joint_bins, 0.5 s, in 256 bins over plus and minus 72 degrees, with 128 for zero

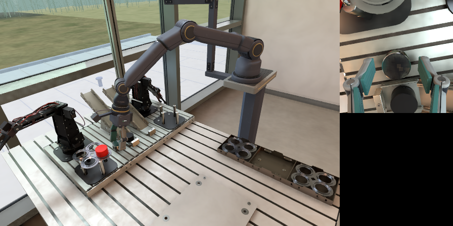R joints 24 66 -1 61 8 38 -22, 681 -244 56, 27 -4 -96, -14 -99 0, 62. Camera 1016 365 571, -62 -59 -51, -66 75 -5

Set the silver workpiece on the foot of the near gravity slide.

128 128 128 128 128 128 128 61
